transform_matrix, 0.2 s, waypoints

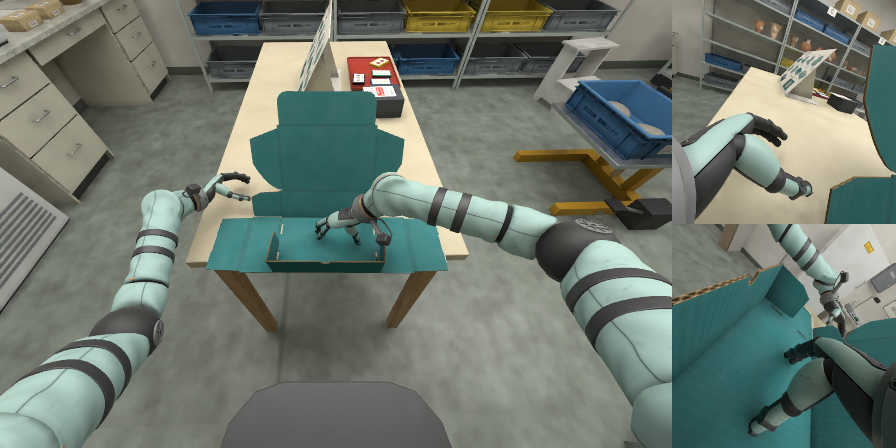R 504 -7 793, 2 3 -100, 18 98 4, 81, tips 13 -11 103, 18 89 104, 3 90 106. L 655 251 818, 19 -88 -44, -98 -21 0, 61, tips 12 -2 105, 18 -76 105, 3 -76 105. Base. Head 0 45. Camera 150 0 1334, 59 0 -80, 0 -100 0
right matrix: -0.983 0.180 0.018 0.504 0.181 0.983 0.033 -0.007 -0.011 0.036 -0.999 0.793; gripper: 0.081; thumb: 0.013 -0.011 0.103; index: 0.018 0.089 0.104; middle: 0.003 0.090 0.106
left matrix: 0.092 -0.978 0.189 0.655 -0.428 -0.210 -0.879 0.251 0.899 0.000 -0.438 0.818; gripper: 0.061; thumb: 0.012 -0.002 0.105; index: 0.018 -0.076 0.105; middle: 0.003 -0.076 0.105
base: 0.000 0.000 0.000
head: -0.001 0.781

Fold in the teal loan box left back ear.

right matrix: -0.984 0.176 0.003 0.503 0.176 0.984 0.009 -0.007 -0.001 0.010 -1.000 0.782; gripper: 0.080; thumb: 0.014 -0.008 0.104; middle: 0.005 0.091 0.106
left matrix: 0.092 -0.978 0.188 0.635 -0.429 -0.209 -0.879 0.211 0.898 0.000 -0.439 0.818; gripper: 0.062; middle: 0.003 -0.077 0.105
base: 0.000 0.000 0.001
